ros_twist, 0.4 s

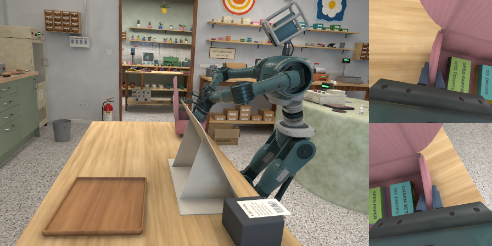R 530 -119 852, 54 0 -84, 0 -100 0, 9. L 530 116 852, 54 -1 -84, -1 -100 0, 9. Base. Camera 513 1545 1244, 2 -97 -24, -100 -4 5

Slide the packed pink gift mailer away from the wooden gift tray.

right_twist: {linear: {x: 0.016, y: 0.002, z: -0.054}, angular: {x: 0.00, y: 0.01, z: -0.02}}
right_gripper: {position: 0.024}
left_twist: {linear: {x: 0.019, y: 0.002, z: -0.052}, angular: {x: 0.00, y: 0.01, z: -0.03}}
left_gripper: {position: 0.024}
cmd_vel: {linear: {x: 0.000, y: 0.000}, angular: {z: 0.000}}
